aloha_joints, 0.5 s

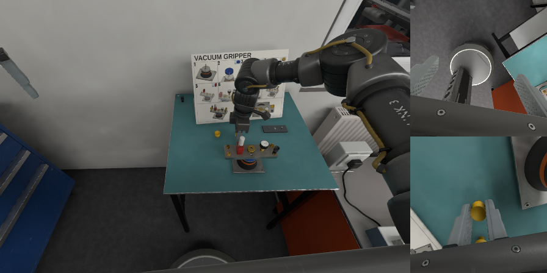R joints 95 15 -123 76 -60 12 71, 598 -188 41, 0 0 -100, -99 13 0, 20. L joints 161 41 -133 120 -76 47 -168, 392 340 420, 0 0 -100, 61 -79 0, 110. Torso joints 755. Base. Camera 127 -7 625, 63 -5 -78, -9 -100 0
[2.813, 0.722, -2.330, 2.099, -1.332, 0.817, -2.933, 1.00, 1.654, 0.260, -2.155, 1.324, -1.040, 0.205, 1.231, 0.18, 0.755, 0.000, 0.000, 0.000]

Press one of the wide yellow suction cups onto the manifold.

[2.815, 0.721, -2.332, 2.095, -1.335, 0.819, -2.939, 1.00, 1.915, 0.443, -2.178, 1.698, -1.083, 0.250, 0.881, 0.15, 0.753, 0.000, 0.000, 0.000]
